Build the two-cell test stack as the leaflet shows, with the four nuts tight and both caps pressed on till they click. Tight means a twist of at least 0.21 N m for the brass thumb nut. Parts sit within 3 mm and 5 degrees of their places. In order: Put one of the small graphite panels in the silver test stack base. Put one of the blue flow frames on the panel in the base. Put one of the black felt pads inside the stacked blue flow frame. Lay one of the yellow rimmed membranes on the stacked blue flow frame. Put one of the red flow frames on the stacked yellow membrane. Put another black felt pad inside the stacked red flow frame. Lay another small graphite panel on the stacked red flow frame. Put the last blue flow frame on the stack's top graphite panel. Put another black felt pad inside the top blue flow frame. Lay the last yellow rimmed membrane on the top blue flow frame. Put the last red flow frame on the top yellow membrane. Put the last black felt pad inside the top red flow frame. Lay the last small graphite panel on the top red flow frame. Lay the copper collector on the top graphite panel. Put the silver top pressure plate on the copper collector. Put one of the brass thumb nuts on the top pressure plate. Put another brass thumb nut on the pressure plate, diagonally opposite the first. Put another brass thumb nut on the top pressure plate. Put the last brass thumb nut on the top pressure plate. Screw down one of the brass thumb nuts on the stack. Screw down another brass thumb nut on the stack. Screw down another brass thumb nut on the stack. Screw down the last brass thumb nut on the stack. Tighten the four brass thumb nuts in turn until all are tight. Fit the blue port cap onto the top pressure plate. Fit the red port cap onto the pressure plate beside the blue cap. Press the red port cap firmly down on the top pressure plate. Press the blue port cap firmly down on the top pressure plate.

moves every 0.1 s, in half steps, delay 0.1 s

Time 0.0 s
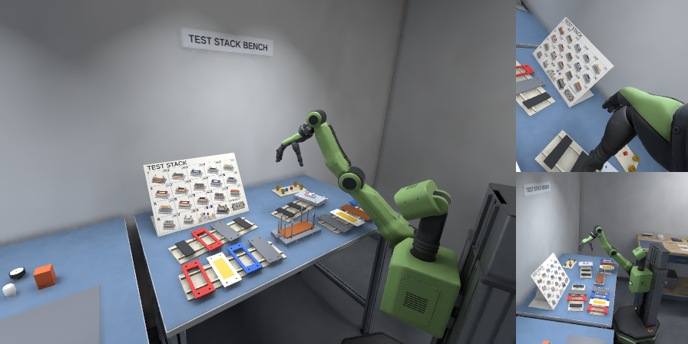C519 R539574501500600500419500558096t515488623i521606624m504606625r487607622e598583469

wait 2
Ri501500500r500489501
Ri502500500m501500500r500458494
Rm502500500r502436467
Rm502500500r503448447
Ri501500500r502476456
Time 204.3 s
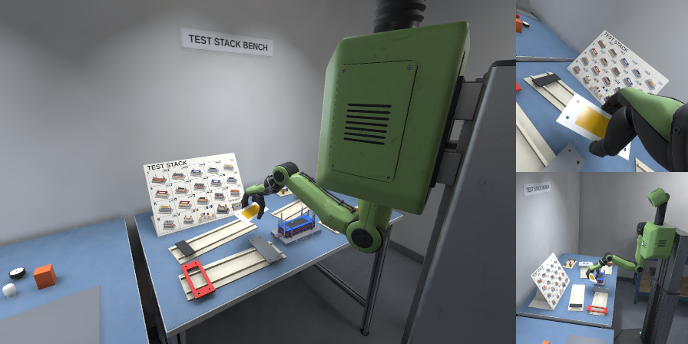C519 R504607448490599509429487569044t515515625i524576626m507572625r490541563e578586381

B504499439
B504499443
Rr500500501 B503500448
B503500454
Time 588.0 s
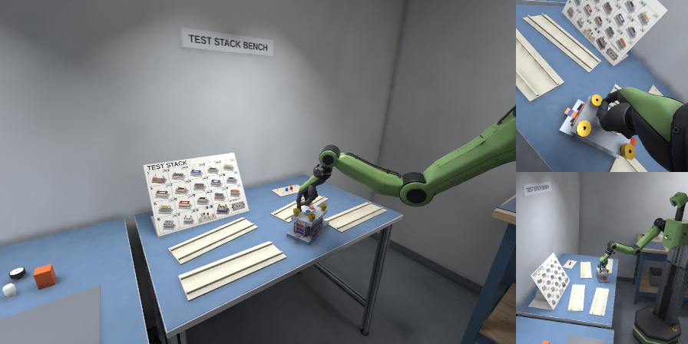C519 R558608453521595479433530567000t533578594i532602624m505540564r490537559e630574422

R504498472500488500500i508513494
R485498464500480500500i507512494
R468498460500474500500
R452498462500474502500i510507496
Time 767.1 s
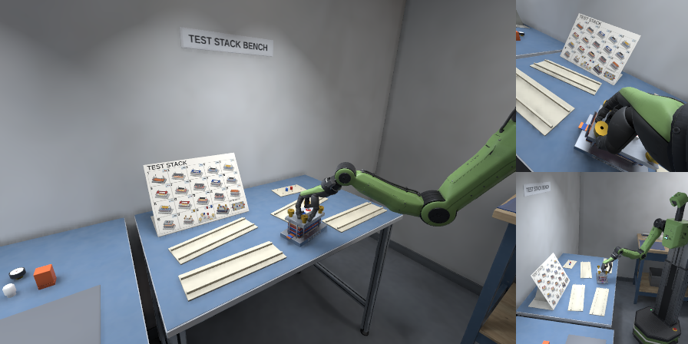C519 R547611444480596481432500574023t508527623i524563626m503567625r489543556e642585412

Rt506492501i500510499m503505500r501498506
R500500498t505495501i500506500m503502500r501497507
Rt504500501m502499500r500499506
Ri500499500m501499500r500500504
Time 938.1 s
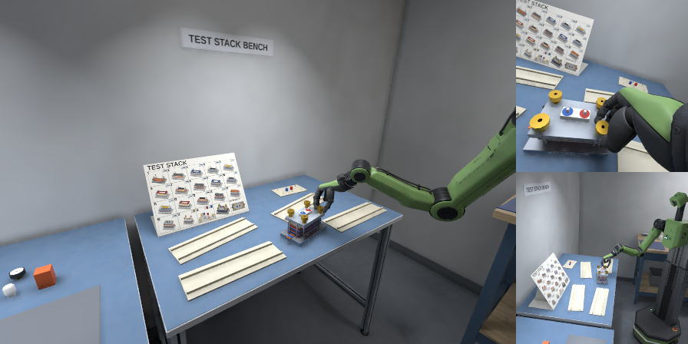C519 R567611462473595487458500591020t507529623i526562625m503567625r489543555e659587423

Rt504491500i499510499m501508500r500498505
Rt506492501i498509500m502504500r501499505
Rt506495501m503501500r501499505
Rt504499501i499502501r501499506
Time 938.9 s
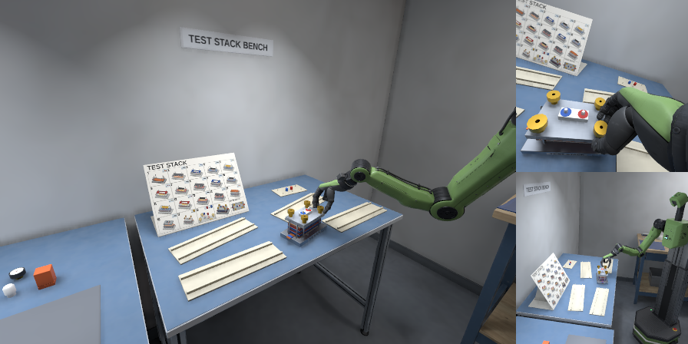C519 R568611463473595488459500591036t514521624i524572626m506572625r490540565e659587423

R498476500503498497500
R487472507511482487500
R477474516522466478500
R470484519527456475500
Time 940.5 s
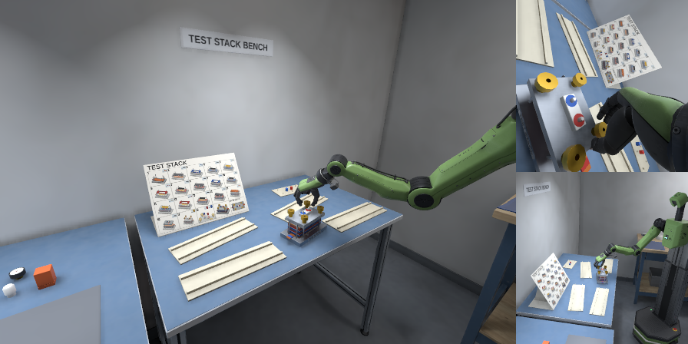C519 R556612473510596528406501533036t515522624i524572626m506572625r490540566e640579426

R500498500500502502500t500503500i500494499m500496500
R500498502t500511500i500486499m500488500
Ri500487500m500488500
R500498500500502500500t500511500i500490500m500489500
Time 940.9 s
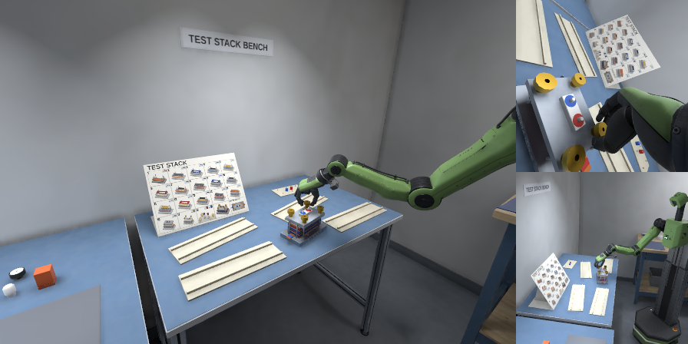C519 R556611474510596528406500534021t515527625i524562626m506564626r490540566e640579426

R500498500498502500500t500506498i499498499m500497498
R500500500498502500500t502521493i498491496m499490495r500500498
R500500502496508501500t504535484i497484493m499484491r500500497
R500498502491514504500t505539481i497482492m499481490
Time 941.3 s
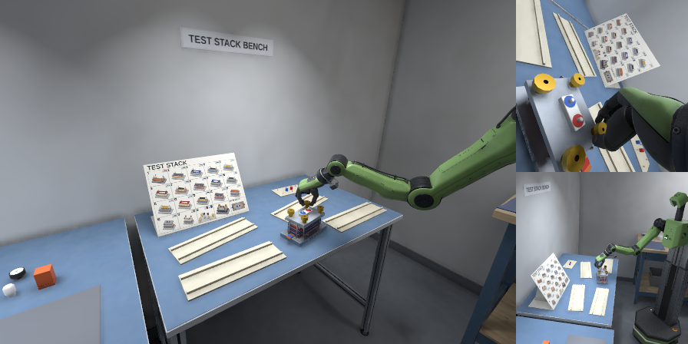C519 R556611474510596525407500537018t515529624i524561625m506563625r490540564e640579426

R501498504485526508500t505539482i496480492m499479490r500500497
R501498506480534511500r500500497
R501498506478538513500i496482493
R504498507479540515500t508539481r500500497
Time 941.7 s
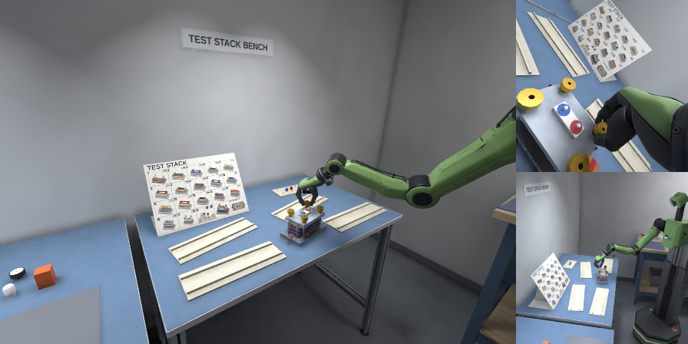C519 R556611474507599510418500557017t511529624i524558625m507563625r490540561e639578427

R506498509479540517500
R508498508482540519500
R508498508482540519500t514540481i496486493m498477489r500501498
R510498508482540521500
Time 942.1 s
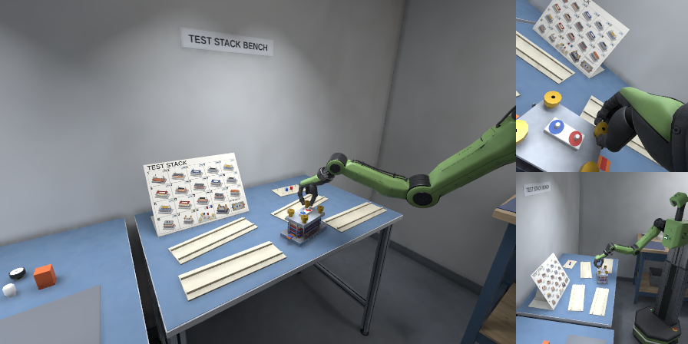C519 R556611474494600496437499578015t507530623i525557625m507564625r490541558e641578428

R510498506483540525500
R510500506486538526500t518538482i496484493r500501499
R512500505489530521500t520538481m498476488
R510500506492522516500
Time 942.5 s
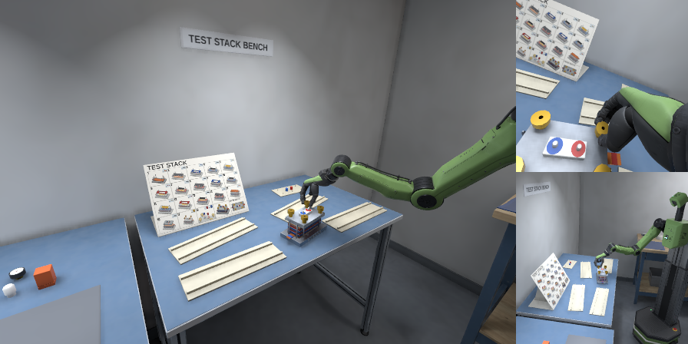C519 R556611474475596489459500591015t506532623i525558625m506564626r490542557e646580428

R507500504t521538481i495482491r500501499
R505498505499506504500i495481491m505480490
hold
Rt518537481i494479490
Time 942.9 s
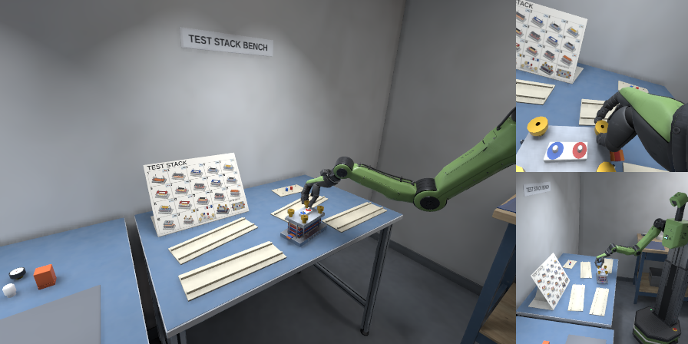C519 R557612474471595488463500593015t511532623i527560625m505563625r490543556e648581428

Rt513528489i493482493m500483493
Rt504510498i497493498m498493498
Rt498501499i505497499m498501500
R498498500500500500500t498500499i503499499m499503500
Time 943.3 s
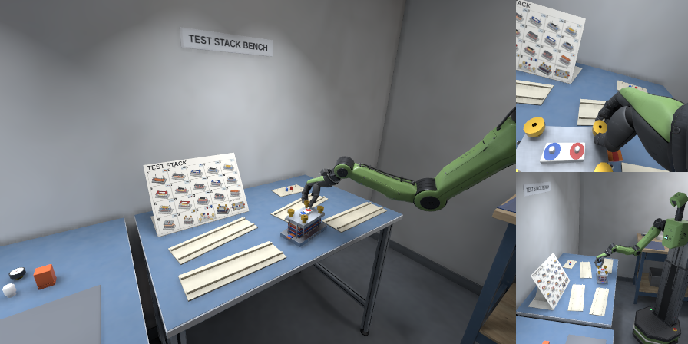C519 R557611475470595488464500593019t512529624i525563626m504562625r490543556e648581428

R498498499t499499499i502501499m499505500
Rt500498499i501503499m499505500
Rt503493500i500511499m500509500r500498504
Rt505492501i498509500m502506500r500497506
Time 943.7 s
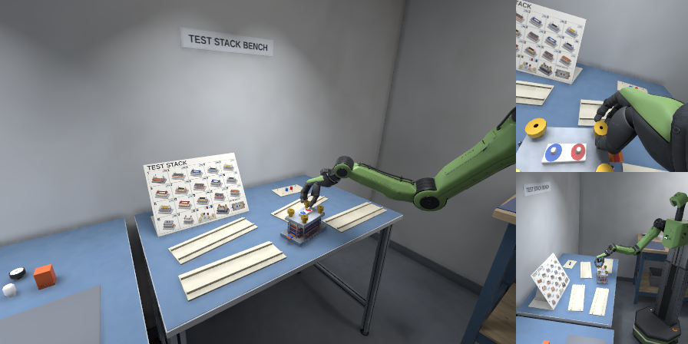C519 R556611475470595488464500593027t511526623i527566625m503568625r490542556e647581428

R502500501t504495501i497506500r500498508
Rt502499501
Rm501500500r500500504
R500498500
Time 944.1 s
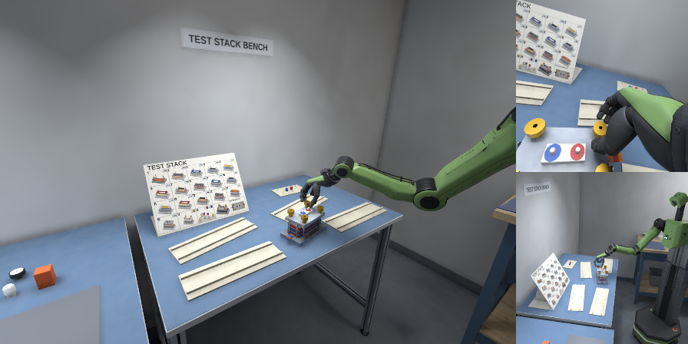C519 R557611475470595489464500593036t514521624i524572625m506572625r490540564e647581429

R500494500
R500482500r500500501
R501472498503496497500
R507470488511480487500
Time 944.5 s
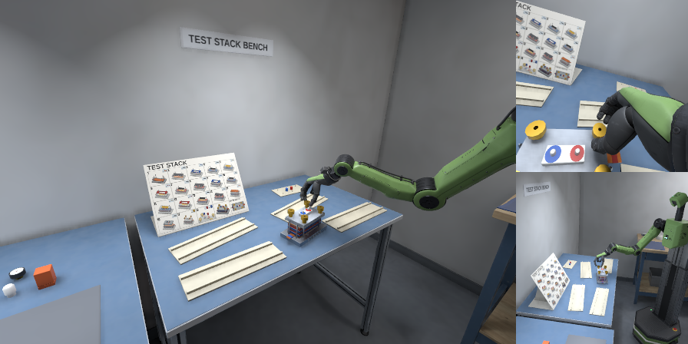C519 R557608475471595489463499593036t514521624i524572625m506572625r490540566e647581429

R511474477522462478500
R515484470527452473500
R517496467527448473500
R516502465528448473500
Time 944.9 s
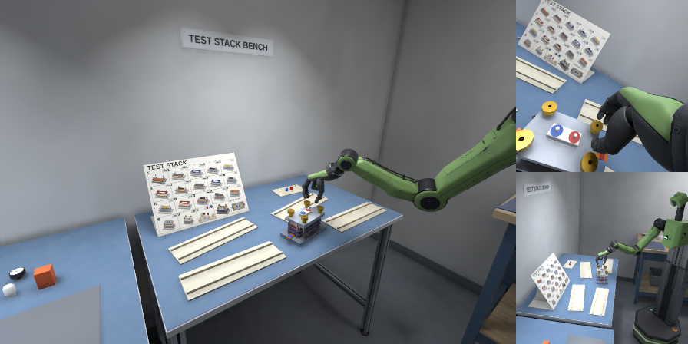C519 R561604470491600501434493575036t514521624i524572625m506572625r490540566e648582427

R517502467528446473500
R519500467528446473500
R519504469527450473500
R515518476520462481500
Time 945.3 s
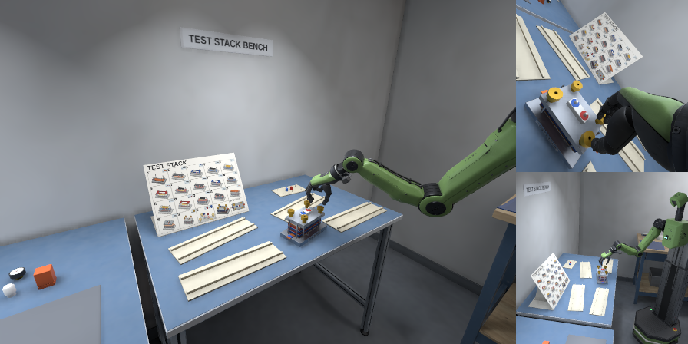C519 R566605464506597522409496542036t514521624i524572625m506572625r490540566e650585423

R508532484511474487500
R502532491
R500526498
R500514498500500500500
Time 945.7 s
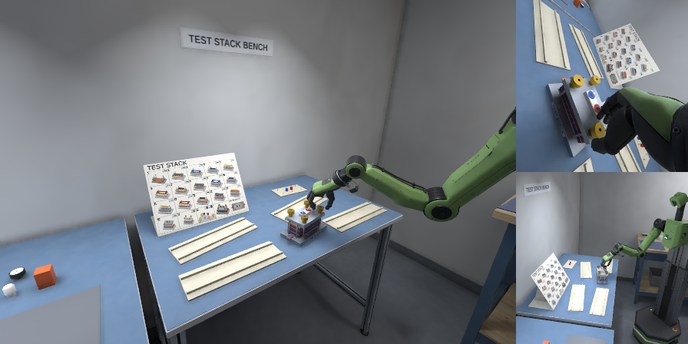C519 R567611462509596527405500531036t514521624i524571625m506572625r490540566e652586420

R500504498i499501501
R500502500
hold
Rt501505500i500497500m500496500
Rt501512500i500489500m500488500
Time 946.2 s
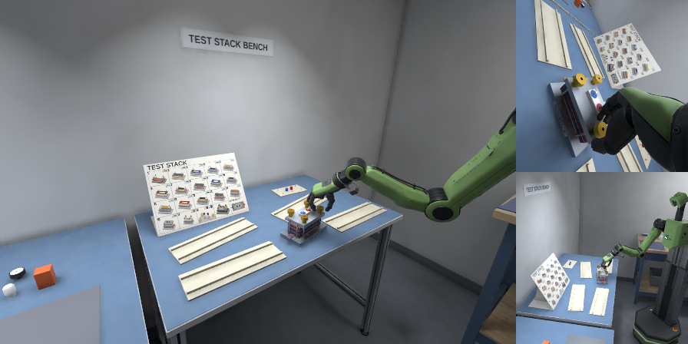C519 R567611462508596528405500531035t514521624i523570625m506572625r490540566e652587420

R500502502t500512500i500488500m500488500
Rt500511500i500490500m500489500
R500500500500502500500t501510496i499498498m500498497r500500499
Rt502525490i498491495m499491494r500500497
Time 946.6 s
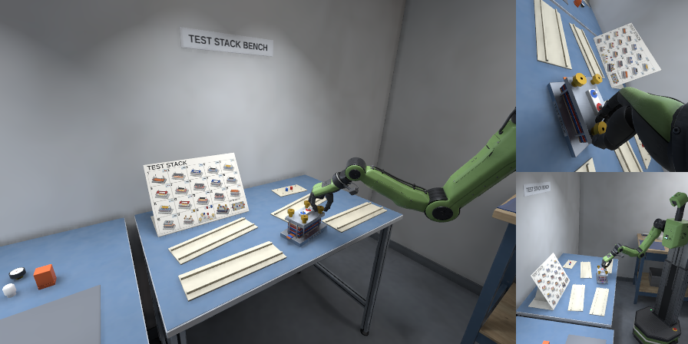C519 R567611462509596527405500531021t515527626i524563627m506563627r490540566e652587420

R500502502498502500500t504538481i497484492m499484490
R499500502494508501500i498483493r500500497
R497498503491514504500t504537483i497481493m500481492r500500497
R497498505485524508500m500481491
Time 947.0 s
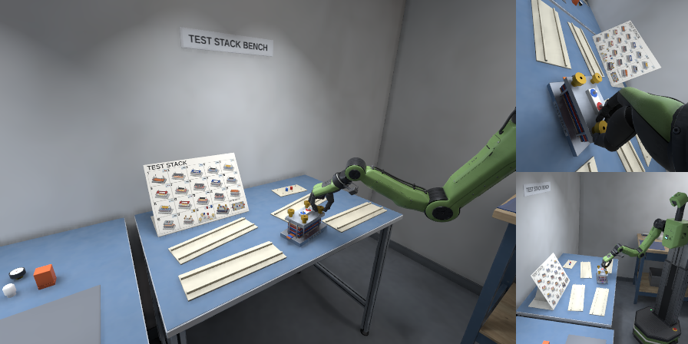C519 R568612462509597524407500535018t516531624i524563625m506564625r490540563e652586421

R497496507480534511500m499481491r500500497
R500498508478540513500t504537482i498482493r500500497
R502498508479540515500
R504496509481540515500t508538482i498484494r500501498
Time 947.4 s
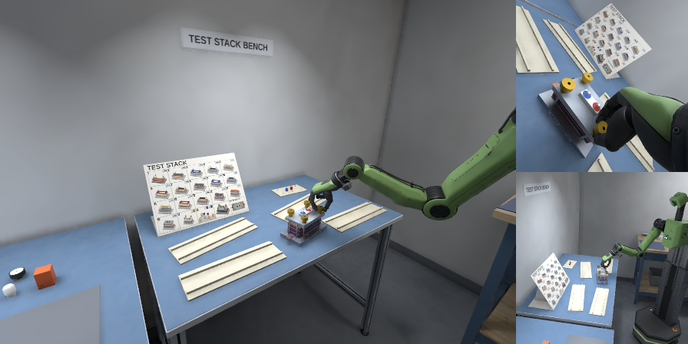C519 R567612462505600508418500558017t512530624i524560624m507564625r490540559e651586422

R504498509481540517500
R506498509482540521500t512538482i497486494m498480491r500501498
R508498508483540523500
R511500510483540523500t516537482r500501499
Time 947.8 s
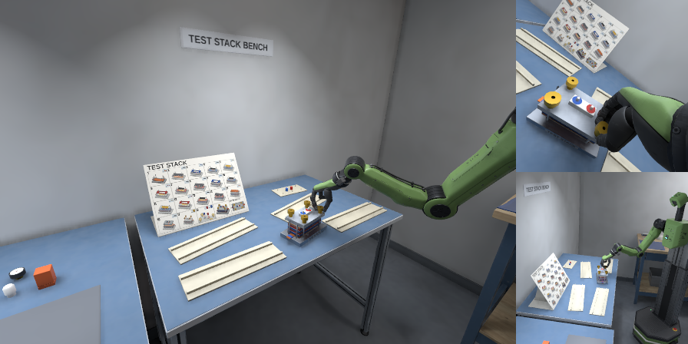C519 R567611462492600494438499578016t507531623i524559624m507565625r490541557e654586423

R511500510483538525500
R508500508489530521500
R508500508492520516500t518536482i495485493m500479490r500501499
R506498507496512511500
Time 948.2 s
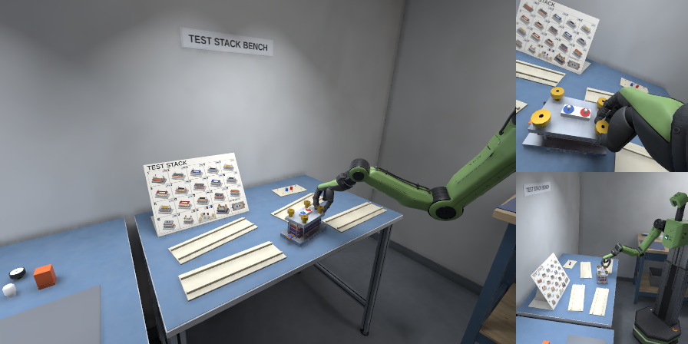C519 R567612462474596488457500590015t507532622i525560624m505565625r490542556e659588423

hold
Rt519535483i496483493
hold
Rt515527489i497487494m502484493
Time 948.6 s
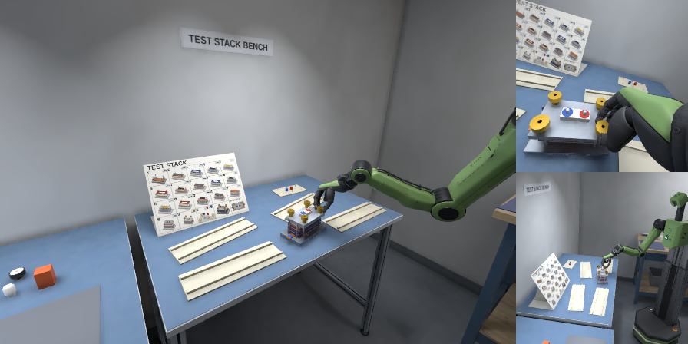C519 R567612462471595487459500591015t508532623i524561625m503564625r490543555e660588423

Rt505510497i499495498m501495498
Rt498500500i500501500m500501500
Rt499498500i499502500m499502500
Rt500498500i499503500m499503500
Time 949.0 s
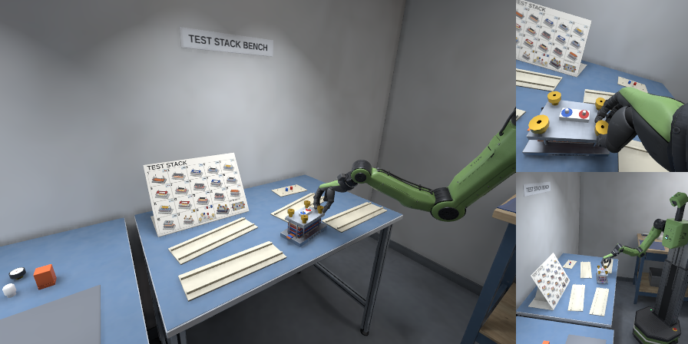C519 R567611462471595488460500592020t508529623i525563625m503566625r490543555e660588423

R505500505500502500500t500497499i499503499m499505500
R502500501t503492500i500508499m501507500r500498505
Rt506492501i500509500m503504501r500499505
R498500499t506495502i500506501r500499505
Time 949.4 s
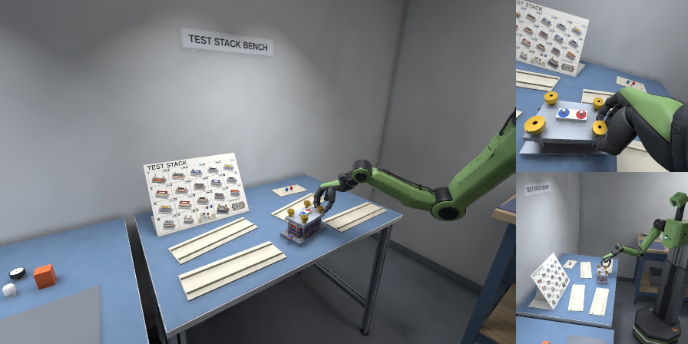C519 R568611463471595488461500592034t511522623i524570624m503572625r490541559e660588424

Rt504499501r500499506
Rm501500500
R500496500t501501500m501500500r500499504
R500492500
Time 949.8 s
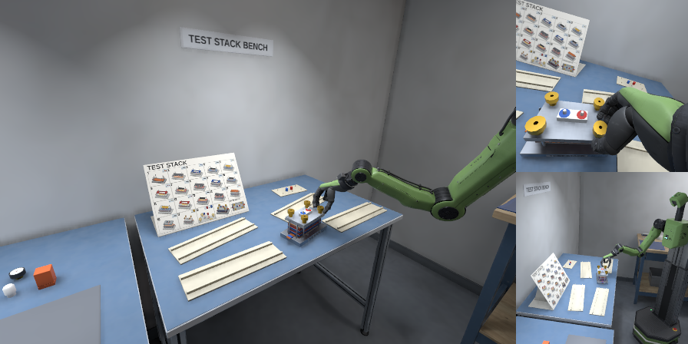C519 R568611463471595488461500592036t514521624i524572625m506572625r490540565e660588423

R500482500500500498500r500500501
R498474500503498495500
R488472509511482487500
R477476516522464478500
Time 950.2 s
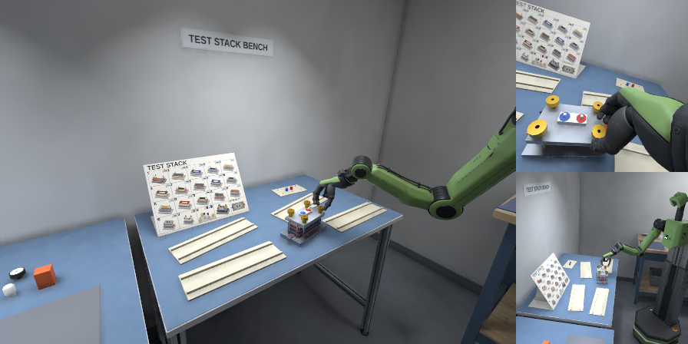C519 R567607464476596490456498590036t515521624i524572625m506572625r490540566e657586425

R472484519527454475500
R470494519528452473500
R470500519528450473500
R472500519528450473500
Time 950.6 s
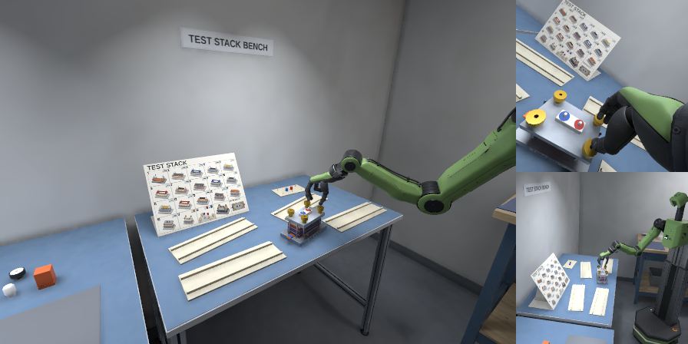C519 R561605469496600505426494567036t515521624i524572625m506572625r490540566e647582426

R474500519529450475500
R474502519527452475500
R481516515520464481500
R488530509512476489500
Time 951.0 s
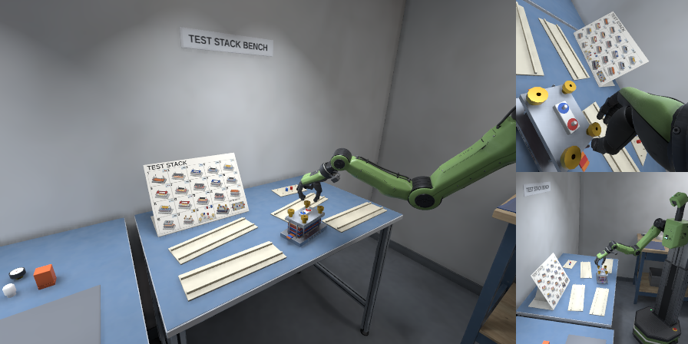C519 R557606473509596525408499539036t515521624i524572625m506572625r490540566e640578427

R495532503505488495500
R498524500
hold
R502504500
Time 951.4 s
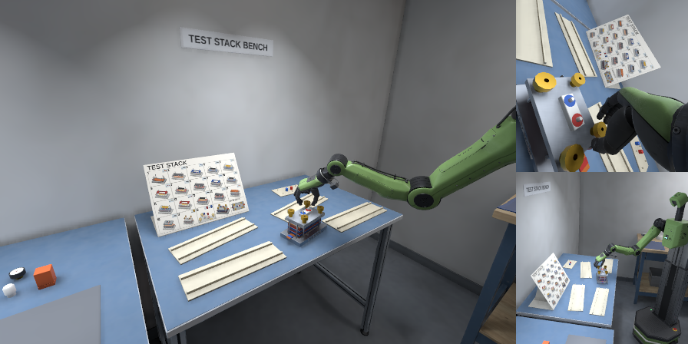C519 R556611474510596528406500534036t515521624i524572625m506572625r490540566e640579426

hold
hold
R500498500t500504500i500495500m500495500
R498496499t500512500i500488500m500488500
R498496499500502502500t500512500i500488500m500488500
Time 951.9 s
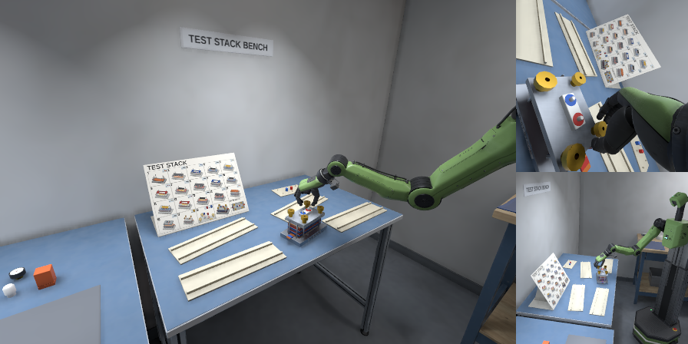C519 R556611474510596528406500534027t515525624i524568626m506567626r490540566e640579426

R500498500t500511500
R500500500500502500500t501503499i499498499m500498499
R500502500498502499500t502517495i498492497m500491496r500500499
R500500502494508501500t504531487i497484494m499484492r500500497
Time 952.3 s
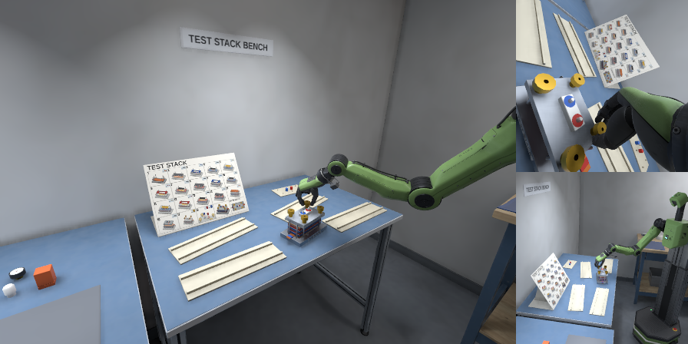C519 R556611474510596527406500535021t514527625i524563626m506563626r490540566e640579426

R500500502491514504500t506541480i496479492m499479489
R501498504485524508500r500500497
R499498506480534511500t507540481i496479492m498479490r500500497
R501498506478540513500
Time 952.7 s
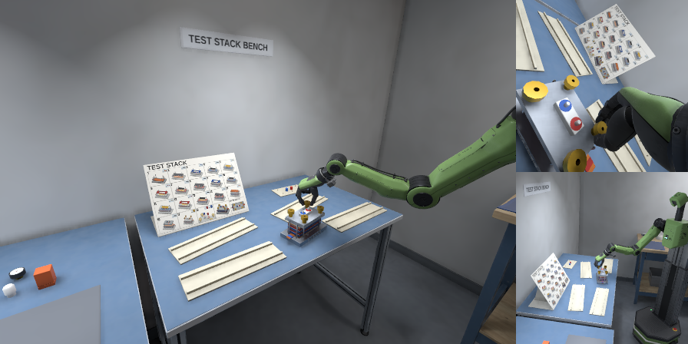C519 R556611474508599515414500551018t510528624i523561625m507562625r490540562e639578427

R503496505479540515500t511541480i498481492r500500497
R506496509481540517500
R506496507482540519500t515540481i497481492m505483491r500501497
R504496507482540521500
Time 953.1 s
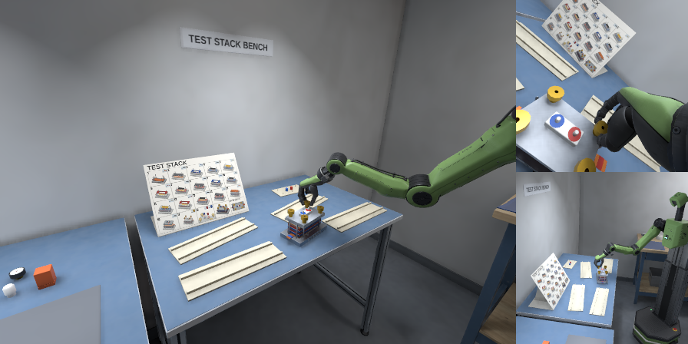C519 R556611474498600499432500573013t508531623i526560625m500559624r490541559e641578428

R504496507483540523500i494480491m505484492r500501498
R506498507485538524500
R506500507486536526500t516538481m503482491r500501499
R507500504489528521500
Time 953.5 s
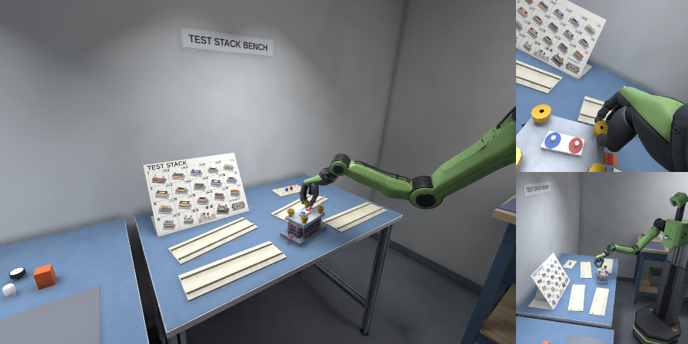C519 R556611474479597490455499589015t507531623i525560625m503561625r490542557e645580429

R505500503492520516500
R505500503494512510500t518538481i495478490m503481491r499501499
hold
hold
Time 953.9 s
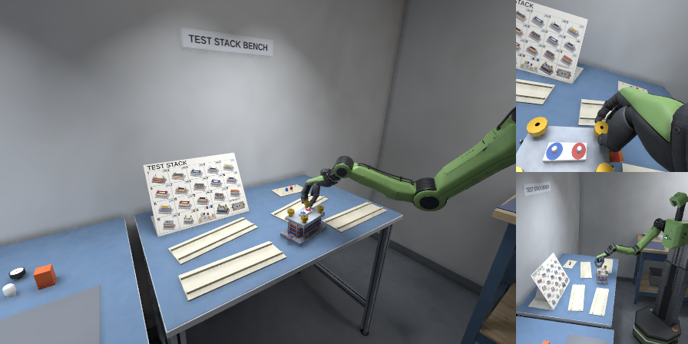C519 R557611475471595489463500593016t508531623i524562626m506562624r489543556e647581429

Rt518538481i496476489
Rt513530489i498481493m498486494
Rt504511497i500493498m499495498
R498500499t499500500i501501500m500501500
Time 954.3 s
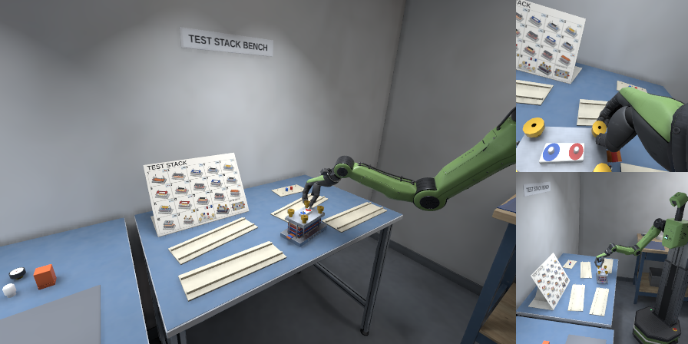C519 R557611475471595489464500593017t509530624i522563626m506561625r489543555e647581429

Rt500498500i500502500m501503500
R497500497t501498500i500503500m500504500
Rt501497500i500504500m500504500
Rt504492500i501508499m500510500r500498504
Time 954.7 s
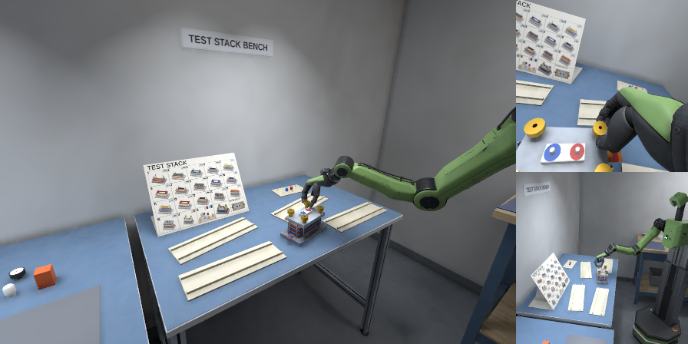C519 R557611475471595488464500593024t509527624i522566626m507565625r489543555e647581428

R500500502t505493500m500511500r501497506
R502500501t505496500i501504499m499506500r501497507
Ri501501500m499500500r501499506
R500500500500500500500r500500505
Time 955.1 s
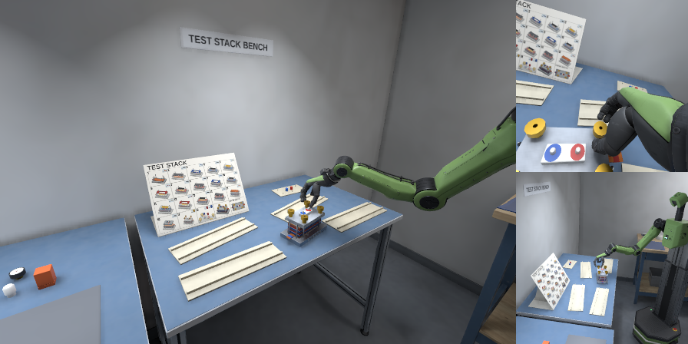C519 R557611475471595488464500593037t514521624i523572625m506574625r490540563e647581429

R500498500
R500492500t501501501
R500482500m500500501
R501472498503496497500
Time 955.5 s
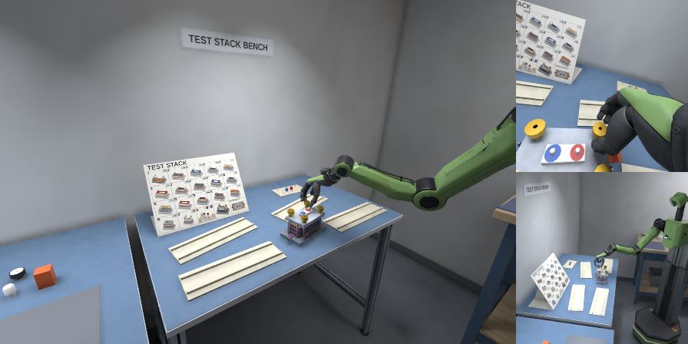C519 R557609475471595489464500593036t515521624i524572625m506572625r490540566e647581429

R507470486511480487500
R511474477522462478500
R515486470527452475500
R517496467528448473500
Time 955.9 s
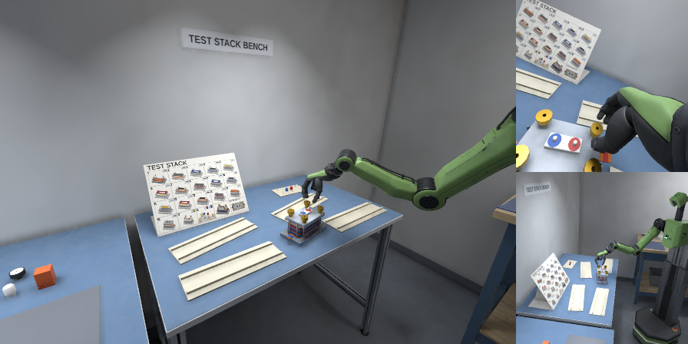C519 R560604471485599497442494581035t515522625i524572625m506572626r490540566e647581428

R517500467528448473500
R517500467528448473500
R519502467528446473500
R519506469527448473500
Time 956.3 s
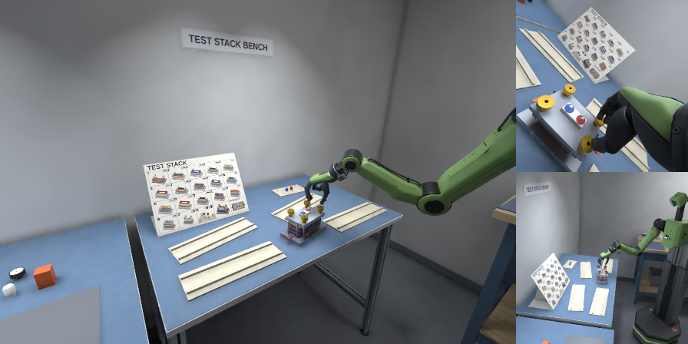C519 R565604465503599517414494550035t515522625i524572625m506572626r490540566e649584424

R515518476520462479500
R508532484511474487500
R502532491
R501524498
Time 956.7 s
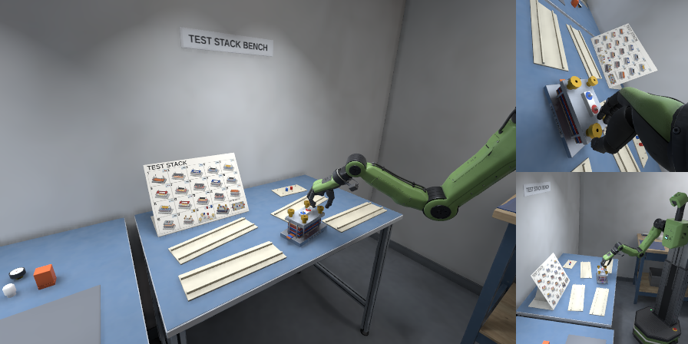C519 R567609462509596528405500531035t515522625i524572625m506572626r490540566e652586421

R500514500500500500500
hold
hold
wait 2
R500502498t500505500i500497501m500495500
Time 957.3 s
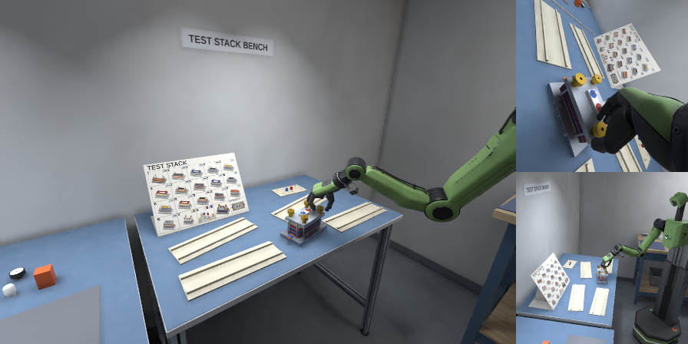C519 R567611462508596528405499531035t515522625i523571625m506572626r490540566e652587420

R500504498498502499500t500513500i500489501m500487500
Rt500513500i500488500m500487500
Rt500504499i500497499m500498499
Rt502519493i499494496m500494495r500500498
